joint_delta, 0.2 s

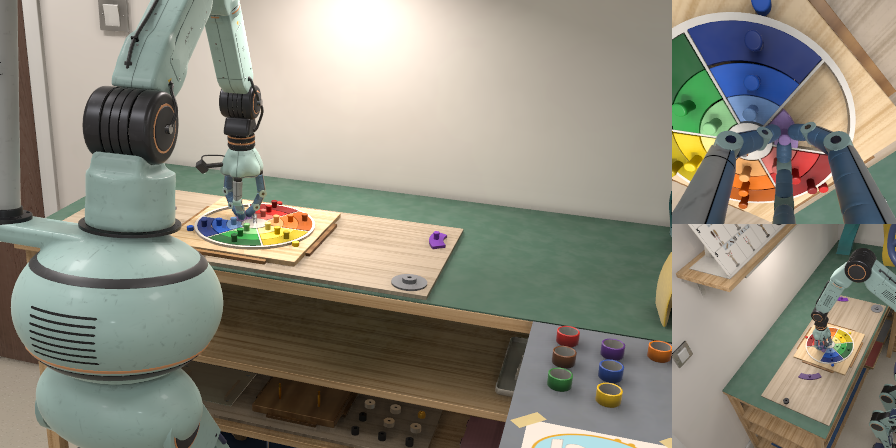R joints -3 38 109 -2 25 -6, 448 25 42, 0 0 -100, 98 18 0, 10, tips 0 -13 146, 12 7 146, -11 6 146. Torso joints 266. Base. Camera -1238 -747 734, 89 29 -36, 32 -95 2

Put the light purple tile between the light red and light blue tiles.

R501501500502500498506t500497500i502501500m497501500
